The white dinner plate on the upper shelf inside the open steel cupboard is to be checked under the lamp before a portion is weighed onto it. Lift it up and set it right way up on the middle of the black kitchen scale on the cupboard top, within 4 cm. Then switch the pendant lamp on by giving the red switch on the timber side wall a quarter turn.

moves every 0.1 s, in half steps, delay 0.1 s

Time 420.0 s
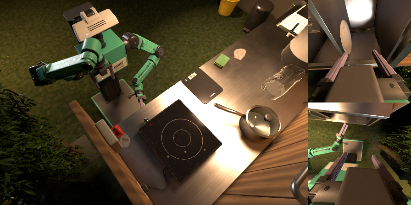C564 R442691371500600500422500438080e379664363 L486788368520505402501400495080e510752482

R498540502e500540500 L498540500e500540498
R500538502e500540500 L500538502e500540500
R500538500e502540500 L500538502e500540500
R498538500e502540500 L498538500e502540500
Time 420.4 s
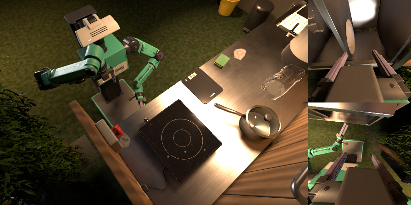C564 R442700371500600500422500438080e379673363 L486797368520505402501400495080e510761482

R498534502e502540502 L498534500e502538500
R498528502e505536503 L500528500e504536501
R498522502e503530504 L500522502e504528501
R498516502e502520500 L498516502e502520500
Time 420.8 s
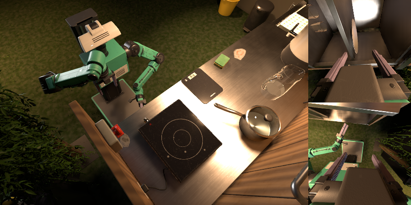C564 R442707371500600500422500438080e379682364 L486805368520505402501400495080e511769483

R498510502e500510498 L498510500e500510500
hold
hold
hold
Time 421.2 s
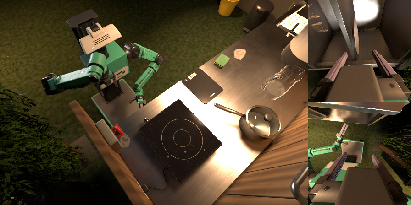C564 R442710371500600500422500438080e379685364 L486807368520505402501400495080e511772482

L500504488502498502460
L500506474502494502460
L499508466504494499460
R498500500 L498508462504492501460
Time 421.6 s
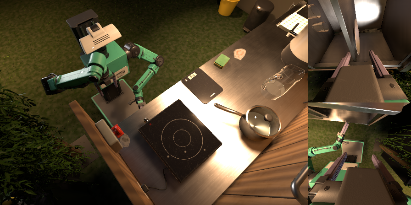C564 R442710371500600500422500438080e379685364 L486808364523506403502400494044e510774480

L499508456504492501478
L499510454506492501500
L499512452507490503500
L500512449507490503500
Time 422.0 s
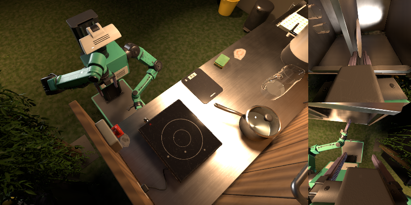C564 R442710371500600500422500438080e379685364 L486811353529510405503401490018e507779471

L500510449506492501500
L501510451506492501500
L501508455506492501500
L502506459504492501500
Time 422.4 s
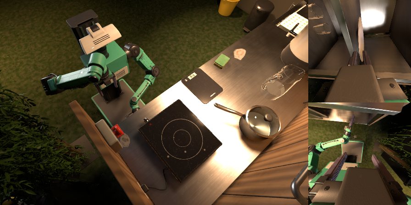C564 R442710371500600500422500438080e379685364 L487813342535515408505401486018e502783460

L501506465504494501500
L500504472504494501500
L500502484
hold
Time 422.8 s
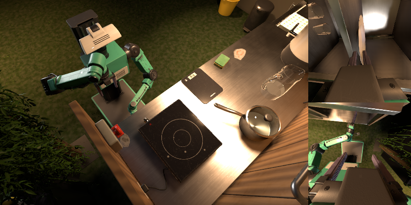C564 R442710371500600500422500438080e379685364 L487815334540518410507402484018e497784452

hold
hold
hold
L502500498
L503500493
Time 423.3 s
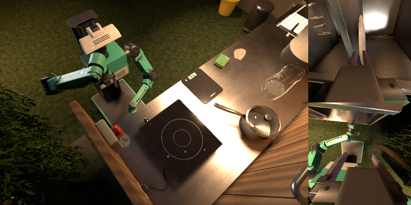C564 R442710371500600500422500438080e379685364 L487815334540518410507402484018e497784451

L503498491
L505500491
L505500491
L505498491
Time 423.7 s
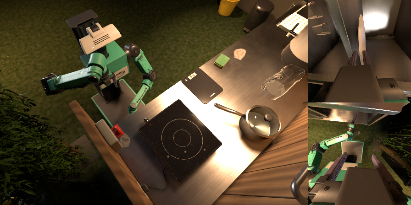C564 R442710371500600500422500438080e379685364 L488815332540518410507402484018e497784450

L505500491
L503500491
L503500491
L505500493
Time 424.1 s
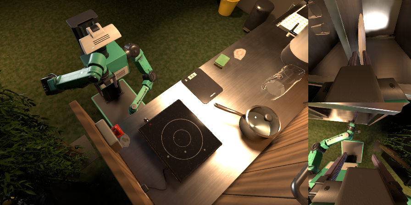C564 R442710371500600500422500438080e379685364 L489815330540518410507402484018e496783448

L505498491
L503498491e504494487
L503498491
L505498491
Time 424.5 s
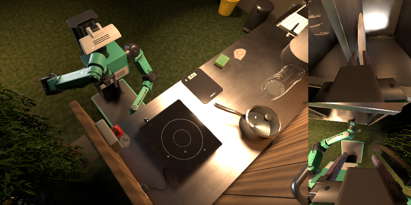C564 R442710371500600500422500438080e379685364 L490816328540518410507402484018e496783446

L505498491
L505500491
L505500491
L504498489
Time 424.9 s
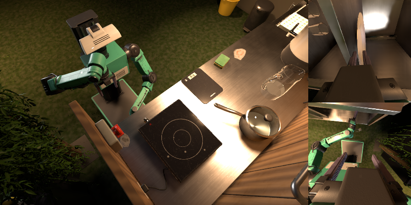C564 R442710371500600500422500438080e379685364 L491816325540518410507402484018e496782444

L502498490
L505500491
L505500493
L505500493
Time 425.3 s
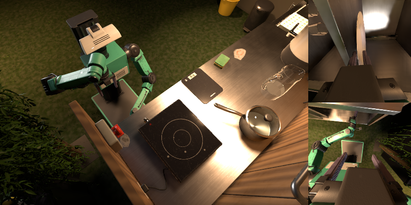C564 R442710371500600500422500438080e379685364 L492816323540518410507402484018e495782442

L503500493
hold
hold
hold
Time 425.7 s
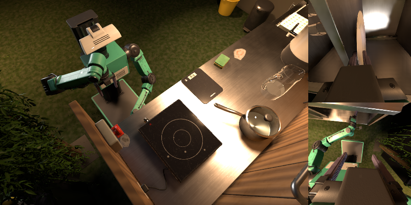C564 R442710371500600500422500438080e379685364 L493816321540518410507402484018e495781441

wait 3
L502498500
hold
hold
L498498502
L498498502500500500482
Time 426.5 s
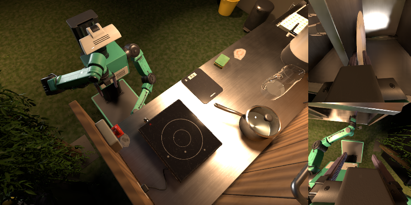C564 R442710371500600500422500438080e379685364 L493816321540518410507402484018e495781441

L500500502
hold
hold
L498498500
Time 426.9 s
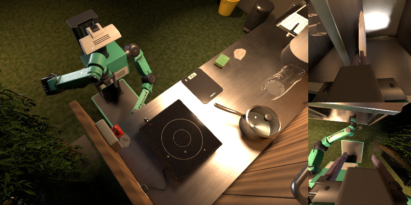C564 R442710371500600500422500438080e379685364 L493817321540518410507402483003e495781441

hold
hold
L500496500
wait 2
L501492504
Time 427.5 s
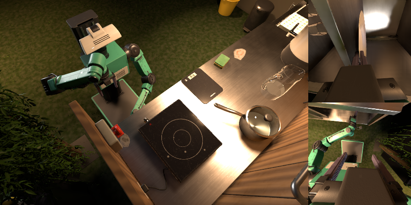C564 R442710371500600500422500438080e379685364 L493817321540518410508402483003e494781441

L501488506
L503484506
L503482506
L503478506
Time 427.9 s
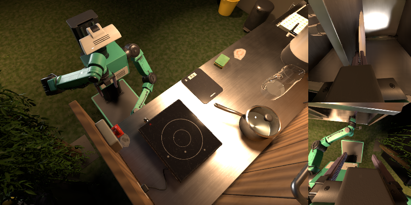C564 R442710371500600500422500438080e379685364 L493815322539520410508402482003e496781441

L503476506
L503472504
L503472506
L503472506
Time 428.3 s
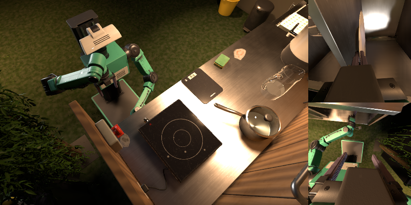C564 R442710371500600500422500438080e379685364 L494812323540521411508402481003e498780442

L503476506
L503480504
L503482504
hold
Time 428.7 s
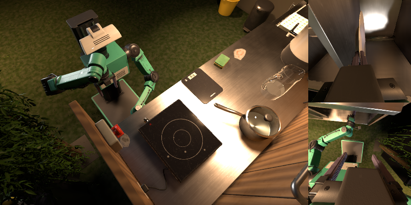C564 R442710371500600500422500438080e379685364 L495808324540520410508402481003e500779444

hold
L500492502491500497500
hold
hold
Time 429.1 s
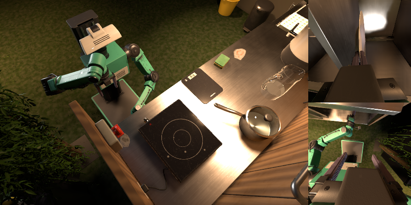C564 R442710371500600500422500438080e379685364 L495808324540519410508402483003e500779444

hold
L500492502493500497500
L499492508
L499492518493502497500
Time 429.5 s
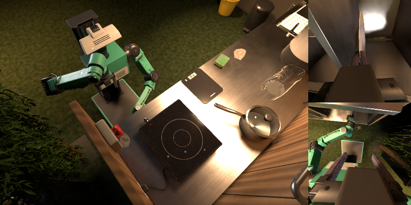C564 R442710371500600500422500438080e379685364 L495808324540518410507402483003e500780444

L500492526
L501492530494502499500
L501492532494504499500
L503492534493504497500
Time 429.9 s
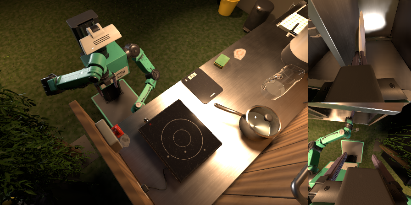C564 R442710371500600500422500438080e379685364 L495807330538518409507402484003e502780449

L502492538493504497500
L501490542493506497500e524488535
L501490544493506497500e526486538
L503490546493508497500e519490544
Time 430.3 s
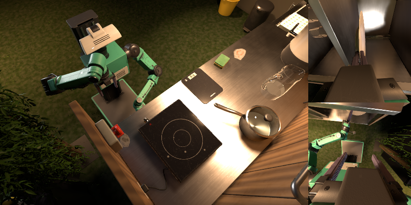C564 R442710371500600500422500438080e379685364 L495807339534516407505401485003e507778457

L501492548494510499500e518488550
L502494552494510499500e518484552
L500494555493512497500e517482554
L498494555493514497500e515478556
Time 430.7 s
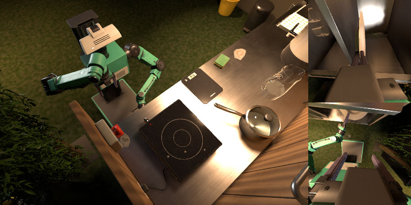C564 R442710371500600500422500438080e379685364 L495806350526515404504401486003e512774468

L497494557493514497500e513472557
L497494557496516499500e511470557
L496494555496518499500e509468555
L496496555494518499500e504468554
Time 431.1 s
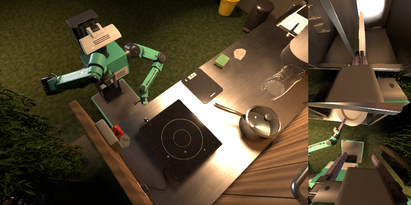C564 R442710371500600500422500438080e379685364 L494806362512514402502401486003e515767481

L497496557494518499500e504464550
L497494557496516499500e501462548
L496492555496516499500e499462545
L496492555496518499500e500460538
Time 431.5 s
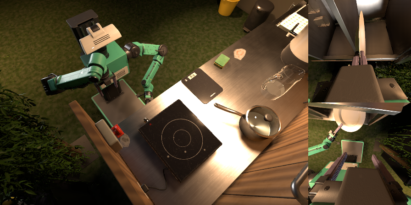C564 R442710371500600500422500438080e379685364 L493806375497513401499401487003e516758492

L498494553496518499500e499462535
L496496553496516501500
L494496554496516501500
L496494551496516501500
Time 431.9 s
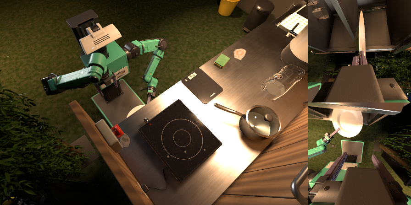C564 R442710371500600500422500438080e379685364 L492806387481513403497401487003e516749499

L498494551496514501500
L499494549494514501500
L499492547494514501500
L501492546496512501500
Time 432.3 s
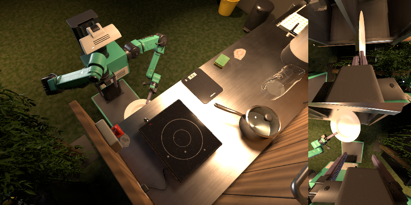C564 R442710371500600500422500438080e379685364 L491805398467513407495401488003e516742503

L501490546496512501500
L501490544494512501500
L503490542494510503500
L504490538494510503500
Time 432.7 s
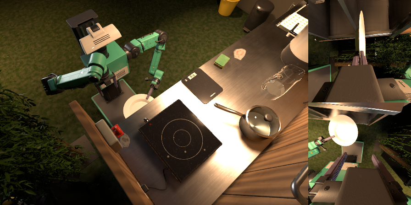C564 R442710371500600500422500438080e379685364 L491804409457514411492401488003e515736504

L504490536496510503500
L503488534496508503500
L503488530494508503500
L502490528494508503500
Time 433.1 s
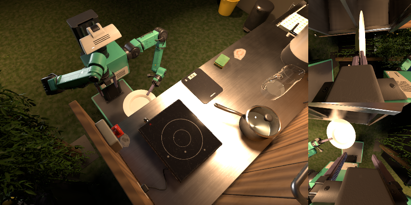C564 R442710371500600500422500438080e379685364 L492803416450514414492401488003e515731505

L502492524496506503500
L501494522496504503500
L500494516494504503500
hold
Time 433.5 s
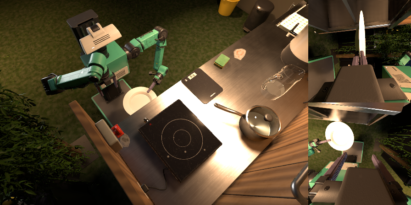C564 R442710371500600500422500438080e379685364 L493802422446514417491401489003e515729505

L498494500
hold
L496494501497500505500
hold
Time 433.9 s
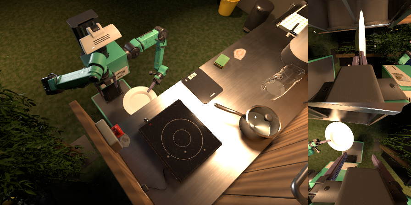C564 R442710371500600500422500438080e379685364 L493802422445514417492401489003e515729505

L498494500
R498498500
R498492500e500494500 L498488500495500505500e500494500
R496484501e500486500 L498480500e500486500
R496478503e500478500 L498474500e498480502
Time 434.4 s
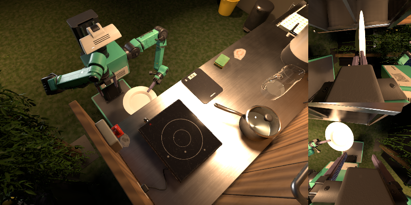C564 R442709371500600500422500438080e379684364 L493802422445513417493401489003e515729505

R496472503e500472500 L498468500e498474502
R498466500e500466500 L498462500e498466502
R498458500e502462500 L498454500e498460502
R496452501e502458502 L498448498e496454503
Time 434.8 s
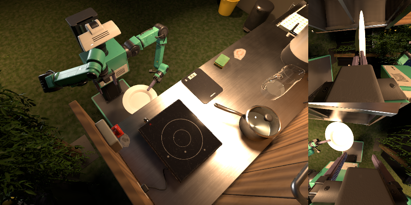C564 R442703371500600500422500438080e379678364 L493795422445513417493401489003e515722505

R496452501e502458502 L496448499e496456503
R496456503e502460500 L496452501e498458502
R498458502e502460500 L498454500e498460502
R498460500e500460500 L498454500e498460502
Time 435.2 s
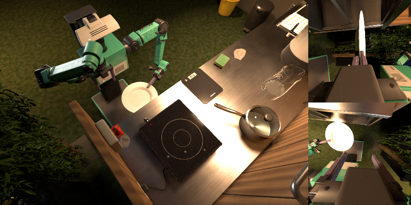C564 R442693371500600500422500438080e380669365 L492785422445513417493401489003e515712505

R496460501e500460500 L498456500e498460502
R496462501e500462498 L498458500e498464502
R496460501e500462498 L498458500e498464502
R496456501e500460500 L498454500e498460502
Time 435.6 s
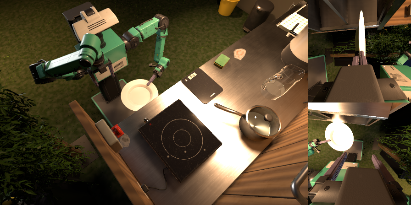C564 R442684371500600500422500438080e380660364 L493776422445513417493401489003e515703505

R498458500e500458500 L498454500e498460502
R498458502e502460500 L496454499e498460502
R496460503e500462500 L496456499e498462502
R496462501e500462500 L498458500e498462502
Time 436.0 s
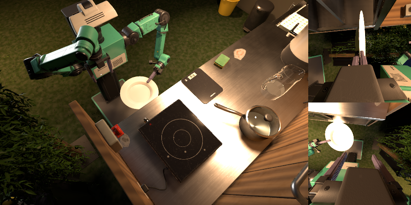C564 R442675371500600500422500438080e380651365 L493767422445513417493401489003e515694505

R496462501e500462498 L498458500e498462502
R496456501e500460500 L498454500e498460502
R496458501e500460500 L498454500e498460502
R496460503e502462498 L496456501e498462502
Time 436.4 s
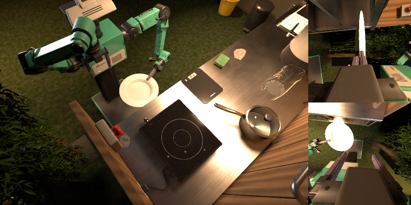C564 R442666371500600500422500438080e380642365 L493758422445513417493401489003e515685505

R496458503e502460500 L496454501e498460502
R496458501e500460500 L498454500e498460502
R496462501e500462498 L498458500e498462502
R498460500e502460500 L496456501e498462502
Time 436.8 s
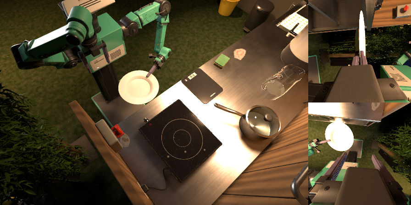C564 R442657371500600500422500438080e380633365 L493749422445513417493401489003e515676505

R498460500e502460500 L496456501e498462502
R496458503e500460500 L498456500e498462502
R496458503e500460500 L498454498e498460502
R496458501e500460500 L498454498e498460502
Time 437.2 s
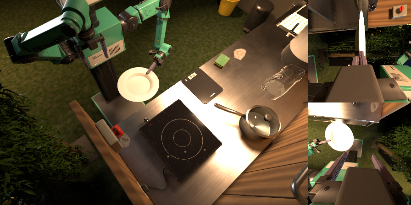C564 R442648371500600500422500438080e380624365 L493740422445513417493401489003e515667505

R496460501e500462498 L496456501e498462502
R496460501e500460498 L496456501e498462502
R496458501e500458500 L496454501e498460502
R496456501e500458500 L498454500e498458502
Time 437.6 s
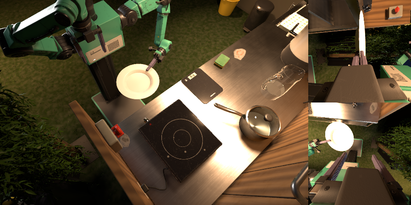C564 R442639371500600500422500438080e380615364 L493731422445513417493401489003e515658505

R496456503e502458500 L498452500e498458502
R496458503e500460500 L498454500e498460502
R496460501e500462500 L496456501e498462502
R496464501e500464498 L496460501e498466502
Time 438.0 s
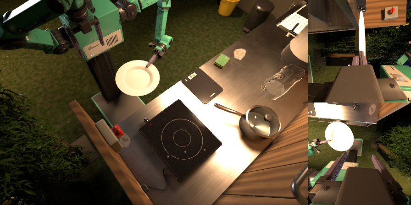C564 R442630371500600500422500438080e380606365 L493722422445513417493401489003e515649505

R496470501e497464496 L496466501e500472502
R496478501e495470497 L496474501e500478500
R496486501e498482498 L498482500e500488502
R496492501 L498488500e500498502
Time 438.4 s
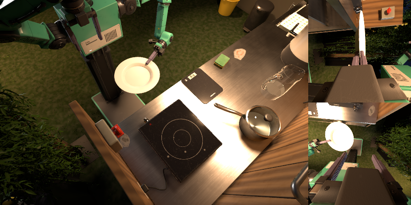C564 R442623371500600500422500437080e379598364 L493716422445513417493401489003e515643505

Le498498502
hold
hold
L505494503494496503500
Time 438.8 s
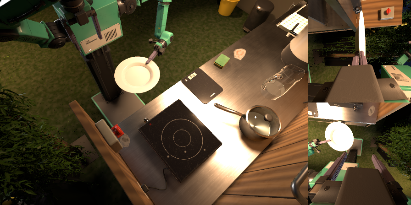C564 R443623371500600500422500438080e379598364 L493715422445513417493401489003e515642505

L513494508494494503500
L520494509496492503500
R496498503 L524492510496492501500
L528492510496490501500
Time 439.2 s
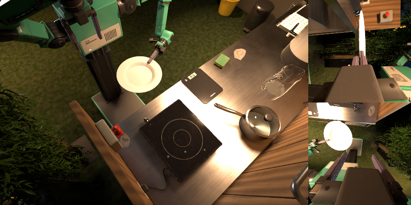C564 R442623371500600500422500438080e379598364 L496715423449513415494401489003e515641505

L528492512496488503500
L530492512496488503500
L534492513496488503500
L539492514496486503500
